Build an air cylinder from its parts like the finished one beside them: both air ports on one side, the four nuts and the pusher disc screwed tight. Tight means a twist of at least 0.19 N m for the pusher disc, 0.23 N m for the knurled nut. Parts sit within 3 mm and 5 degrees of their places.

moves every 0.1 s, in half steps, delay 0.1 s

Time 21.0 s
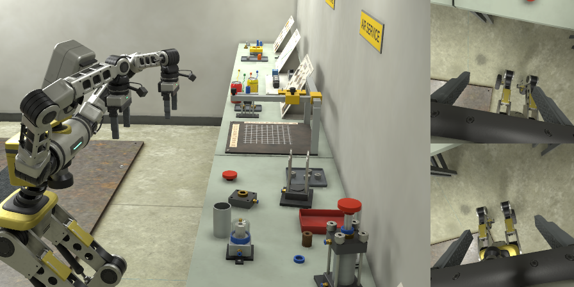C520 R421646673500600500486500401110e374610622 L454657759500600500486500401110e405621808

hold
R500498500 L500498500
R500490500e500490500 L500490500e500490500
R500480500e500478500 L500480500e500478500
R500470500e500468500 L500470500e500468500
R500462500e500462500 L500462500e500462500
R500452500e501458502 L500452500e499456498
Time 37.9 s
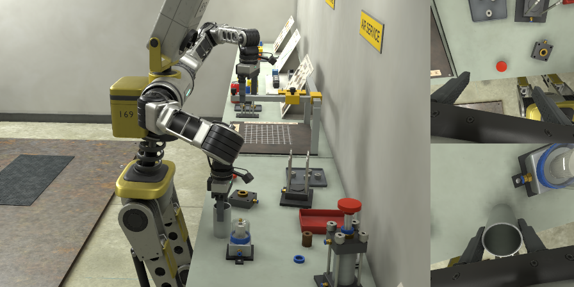C520 R502701633500600500480500402055e501617567 L527636736500600500460500408110e492587799

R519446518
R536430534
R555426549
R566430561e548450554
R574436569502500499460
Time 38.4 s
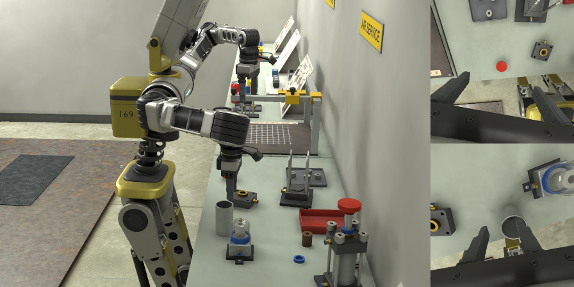C520 R513683643500600499480499402045e509606575 L527635736500600500460500408110e492587799

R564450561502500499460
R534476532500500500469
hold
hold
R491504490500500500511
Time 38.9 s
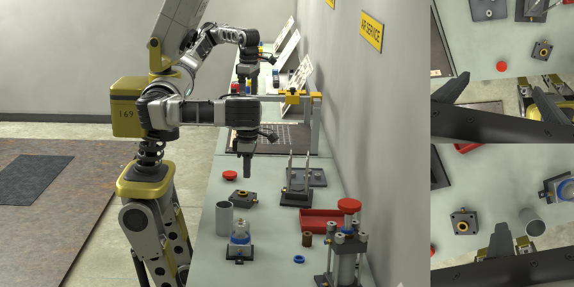C520 R521677651500600500480500402000e514603582 L527635736500600500460500408110e492587799

R480510480500500500540
R461520461500498500531
R448530446500498500529
R445530442500498500500
R451526449500498500506
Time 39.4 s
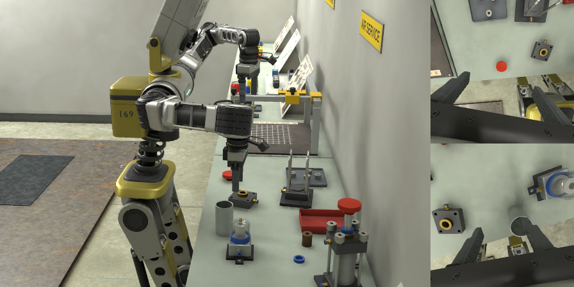C520 R511682641500600500481500402069e506606572 L527635736500600500460500408110e492587799

R466518466500498500500
R480510480
R492504492
hold
hold
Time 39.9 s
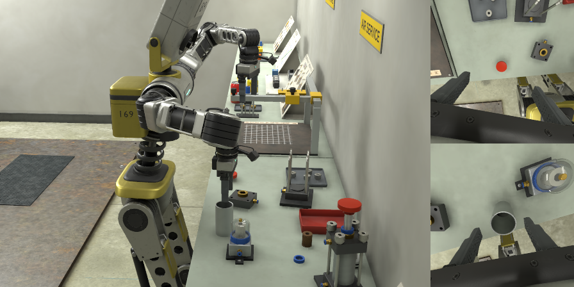C520 R506685636500600500482500402075e500608567 L527636736500600500460500408110e492587799

R496510501
R492522500500498500496
R492540500
R492554500e512528507
R494558502
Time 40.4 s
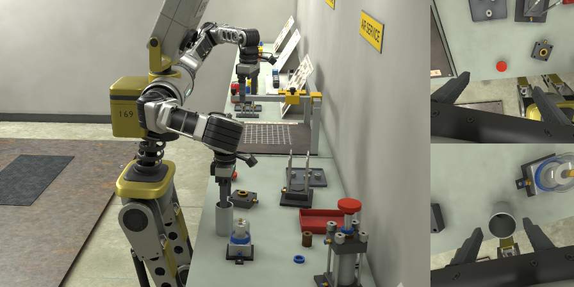C520 R504693636500600500483500401071e502613568 L527635736500600500460500408110e492587799

R498552501
R500536500
R500520500
R500508500
R500502500500500500460
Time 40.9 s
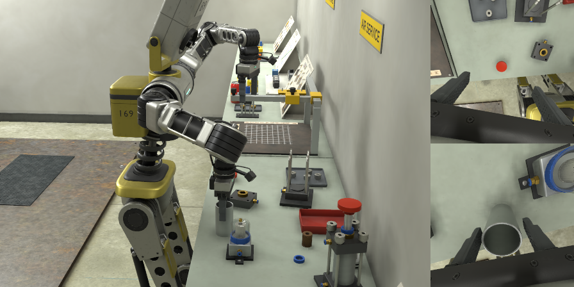C520 R504702636500600500483500401071e503618569 L527636736500600500460500408110e492587799

R500500500500500500460
R500500500500500500460
R500500500500500500490
R500500500500500500490
R500500500500500500490
R500498500
R500486500
R503470503
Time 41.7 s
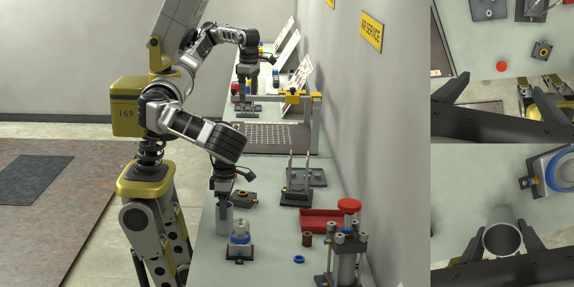C520 R504701636500600500483500401055e503618569 L527636736500600500460500408110e492587799

R517448516
R533430530500502500500
R552424548
R566430559e543452553
R574436567e545456560
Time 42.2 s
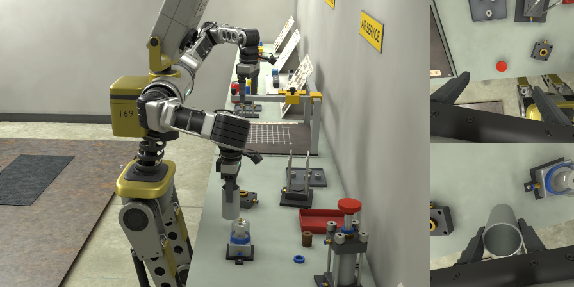C520 R512685644500600500482500402055e510607577 L527636736500600500460500408110e492587799

R574438569e540464566
R574440569502502499500
R574442569
R577442570
R577442570
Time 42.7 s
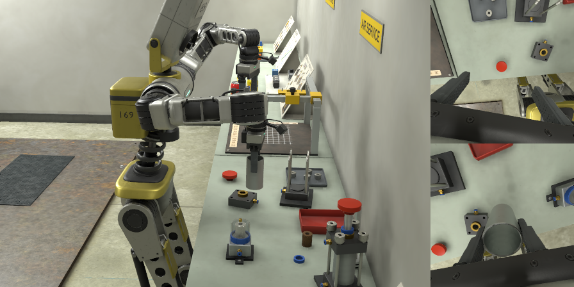C520 R533669662500600500481500402055e520600595 L527635736500600500460500408110e492588799

R574442569500502500500
R574442569
R576442569
R576442569
R574452567499502498500
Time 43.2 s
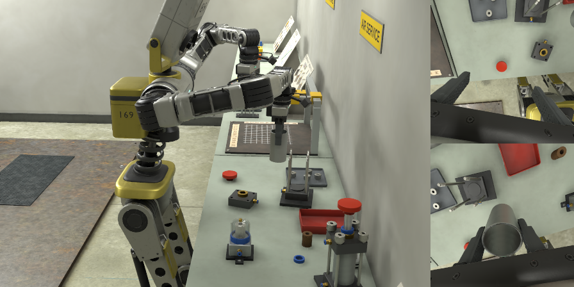C520 R553653681499600500481500402055e525596618 L527636736500600500460500408110e492588799

R574466567
R563496556
R546530539
R528540519501502496500
R512528507
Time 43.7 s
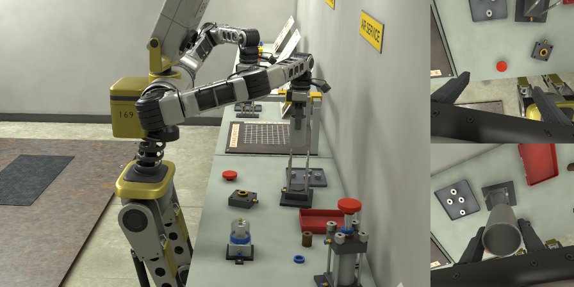C520 R569651696499600500480500402055e525600639 L527636736500600500460500408110e492588799

R504514499
R499506498500500500500
hold
R500500500
hold
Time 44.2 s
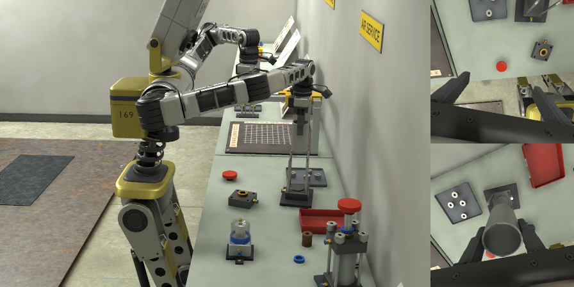C520 R570654696500600500479500402055e525601639 L527636736500600500460500408110e492588799

hold
R500510500
R501524498
R501548498
R500568500
R500580500
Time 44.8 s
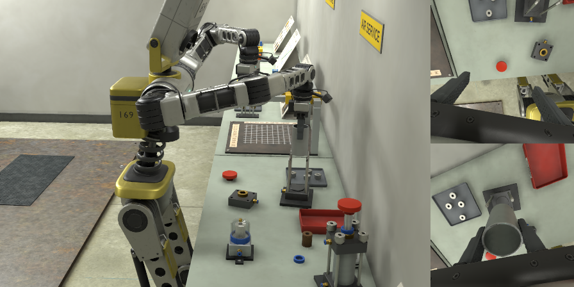C520 R570662696500600500479500402055e526606639 L527636736500600500460500408110e492588799

R500584500
R500584500
R500578500
R500562500
R500544500
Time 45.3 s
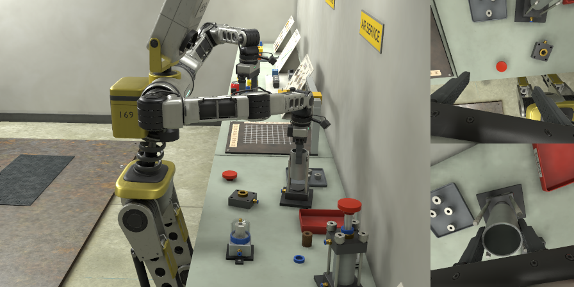C520 R570684696500600500479500402055e526617640 L527636736500600500460500408110e492588799

R500528500
R500520500
R500516500
R498514501
R500508500
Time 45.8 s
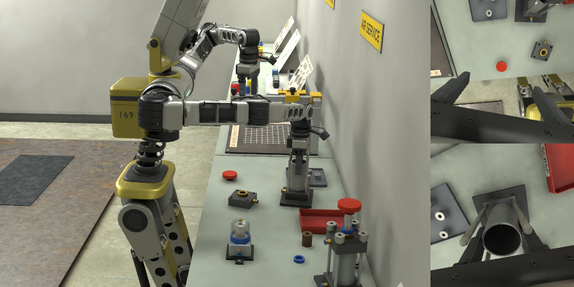C520 R570691696500600500479500402055e526620641 L527636736500600500460500408110e492588799

R500504500
hold
hold
R500504500500500500513
R500500500
R500488500
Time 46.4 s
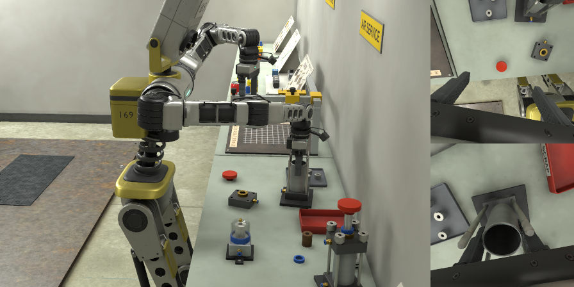C520 R570691696500600500479500402067e525621641 L527636736500600500460500408110e492588799

R500468500
R500440500
R501418496e505446486 Le501500502
R506412476500502500500
R510422452499506498495
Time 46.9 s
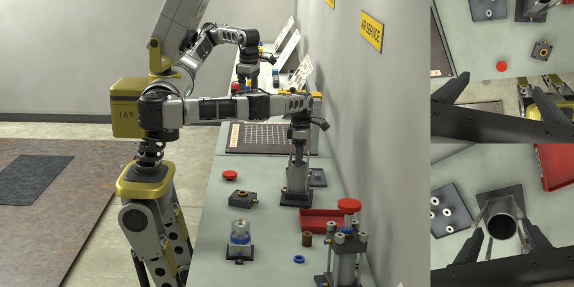C520 R570677695500600500479500402068e527610637 L527635736500600500460500408110e492588799

R516448421499508496500
R522472397498508494497
R525486386498510494500
R523490386499512496497
R523492386498510494500
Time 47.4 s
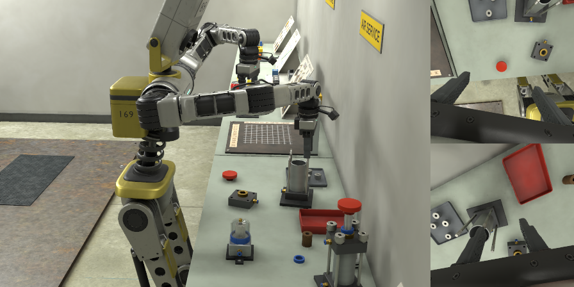C520 R575666670505600499471500404056e526603613 L527636736500600500460500408110e492588799

R523492386497510495496
R523492386497510495500
R525492386497510495497
R525492386497510495500
R523490386497510495497
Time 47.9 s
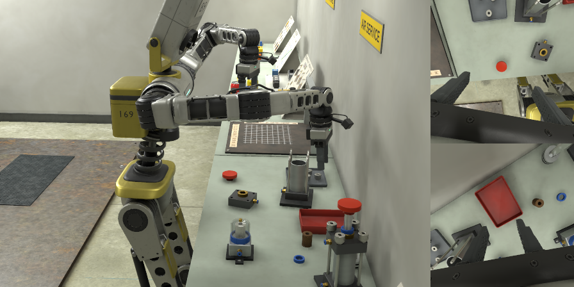C520 R581664639510599496462500408049e520602594 L527636736500600500460500408110e492588799

R523490386497510495500e475490453
R523492386498512494496e476494457
R523492386498512494500
R524492388497510495500
R521492399497508495500
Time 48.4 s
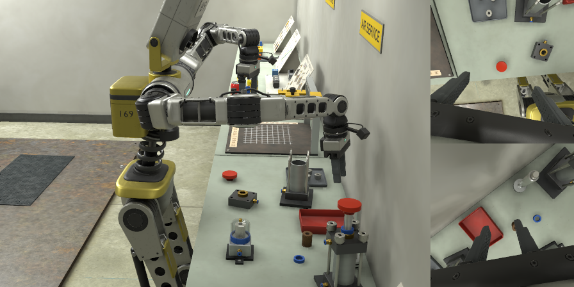C520 R588662608515599493453501412042e513602582 L527636736500600500460500408110e492588799

R516492415497508497497
R511494441497506497500
R507498465
R504500484
hold
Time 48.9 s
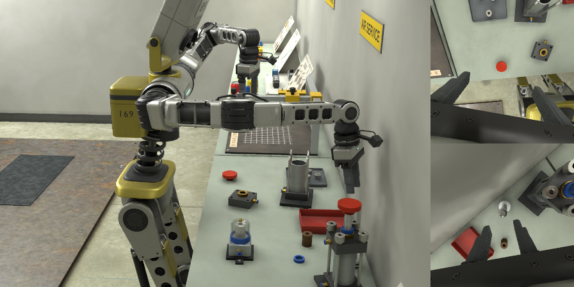C520 R591660591517598490449500414039e512603579 L527636736500600500460500408110e492588799

hold
hold
hold
R504512499500502500497
R505526497500502500496
R509544494
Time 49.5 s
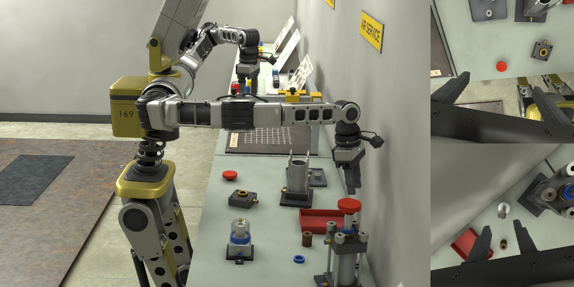C520 R591662591517598490448500415035e512604580 L527635736500600500460500408110e492588799

R512556493
R511564493
R511564493
R511562493
R511556493
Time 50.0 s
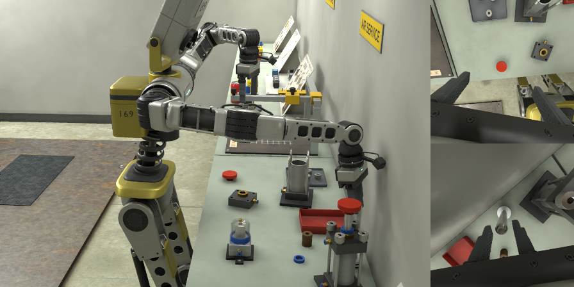C520 R594678589517598490448500415035e515613583 L527635736500600500460500408110e492588799

R507540496
R504522499
R502510499
R501504498500500500465
hold
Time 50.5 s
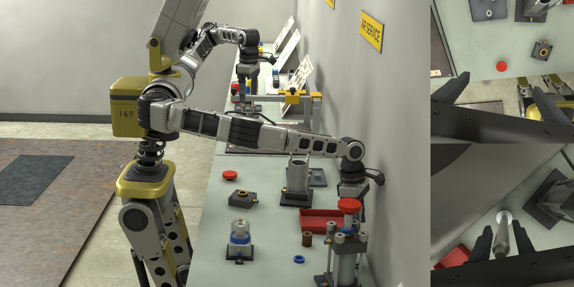C520 R596686588517598490448500415035e516617585 L527635736500600500460500408110e492588799

hold
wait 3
R500498500
R500486500
R499468504
R495442526499500498500
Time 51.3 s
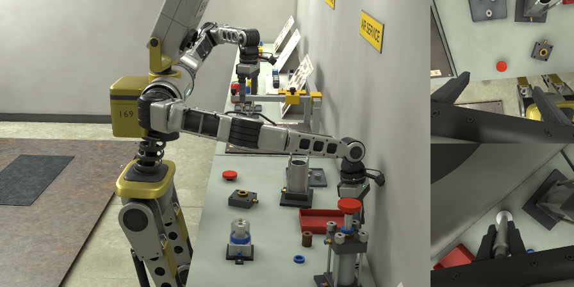C520 R596685588516598490448500415020e516615585 L527636736500600500460500408110e492588799

R487424553
R481426577500498500500
R478436595e503454512
R477446606
R475450606
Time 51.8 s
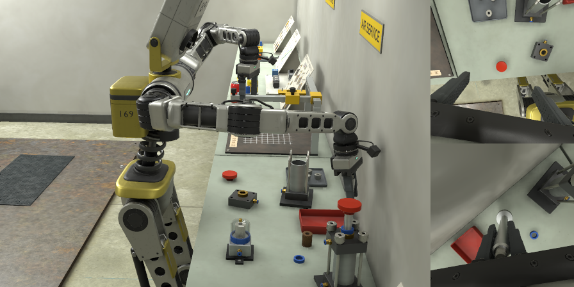C520 R592668606517598490449500414020e516604586 L527636736500600500460500408110e492588799

R475452608
R475452606500498500500
R475452606
R475452608
R475452608502498499500
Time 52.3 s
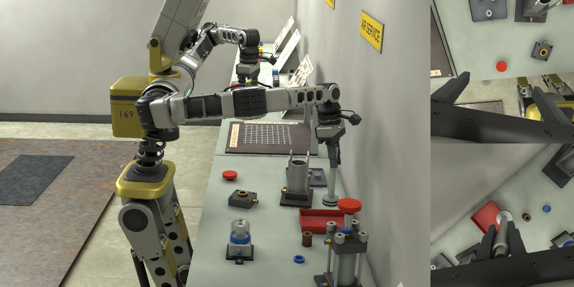C520 R585655635517598489449499414020e520596597 L527635736500600500460500408110e492588799

R475454606
R475452606
R475452606e508470575
R475452606499498498500e505470579
R475454606e500476585
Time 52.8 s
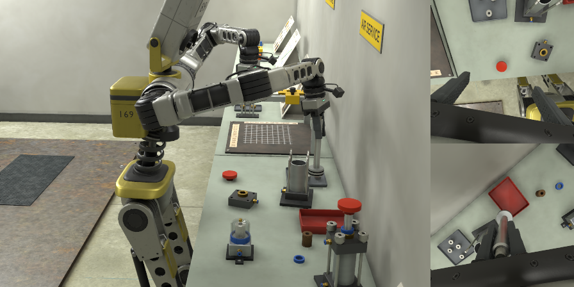C520 R578643664517598490450500413020e523589616 L527635736500600500460500408110e492587799

R475456608
R475462606
R477478593502498499500
R481498576
R491510542
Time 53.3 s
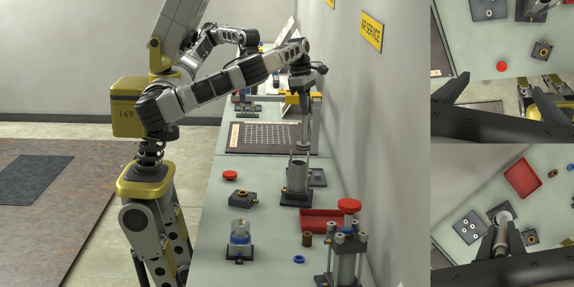C520 R572635692517598491451500413020e521588639 L527636736500600500460500408110e492588799

R496514516
R500510500
hold
hold
hold
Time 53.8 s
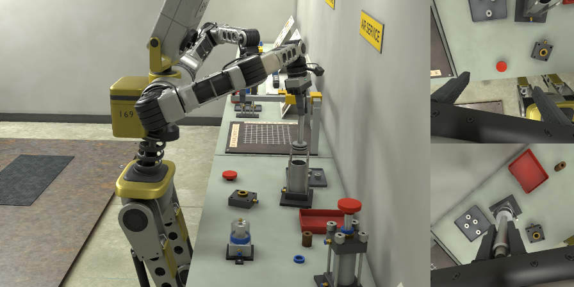C520 R571638695517598491451500413020e522589640 L527636736500600500460500408110e492588799

R498508501
R498524501
R499542498
R499550498
R498542501
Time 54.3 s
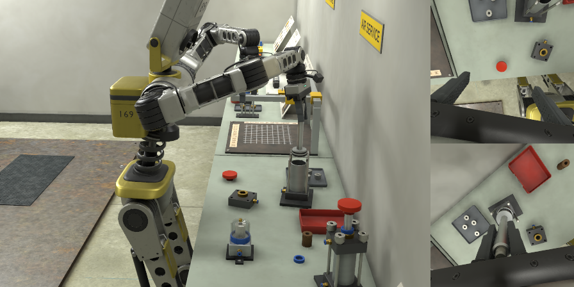C520 R571647695517598491451500413020e523593639 L527636736500600500460500408110e492588799

R498528501
R500522500
R500526500
R498540501
R498556501
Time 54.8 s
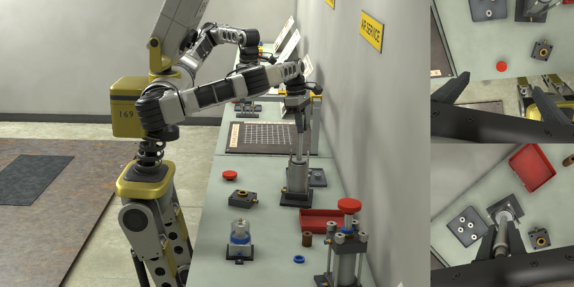C520 R571656695517598491451500413020e524597639 L527636736500600500460500408110e492588799

R500564500
R500564500
R498552501
R498536501
R498522501
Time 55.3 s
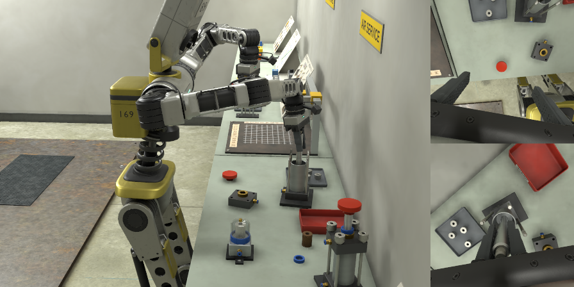C520 R571672695517598491451500413020e526605639 L527636736500600500460500408110e492588799

R500514500
hold
hold
hold
R500502500500500500518
R500498500 L499502498500500500497
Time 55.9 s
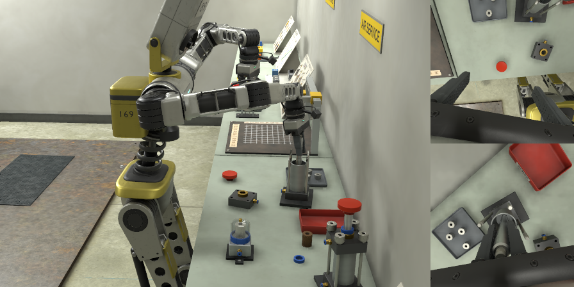C520 R571674695517598491451500413020e526606639 L527636736500600500460500408110e492588799

R498486501 L498512492
R498468501 L497526480500500500492e519504493
R499438498 L496548462
R501414496 L496570445500500500492
R497406482 L493584434
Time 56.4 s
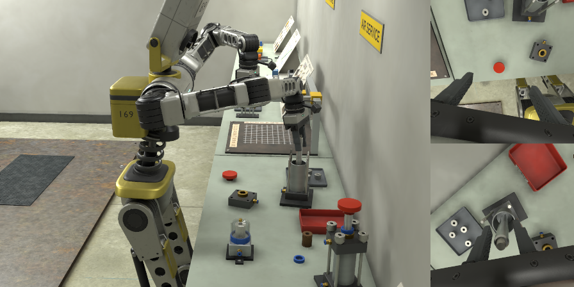C520 R571664695517598491451500413038e525600638 L526644730500600500460500408091e500587795

R494418462501498502503 L491592430500500500491
R491466430501496504500 L490594426e584486426
R489518404502498506500e502490400 L492594425498500499491e584496413
R487548392502498506500 L492594425
R486554394503496505500 L490596426499500498491
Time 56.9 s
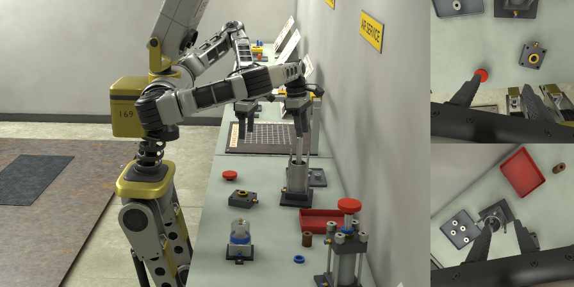C520 R569655678515599492453500412041e525594617 L524669711500600501460501408073e522585774

R485556396504496507500 L490596426
R487556396502498506503 L493594427498500501493
R487556396502498506500 L494584433e545554407
R485556398502496506500 L495572443
R485556396502496506500 L496550462
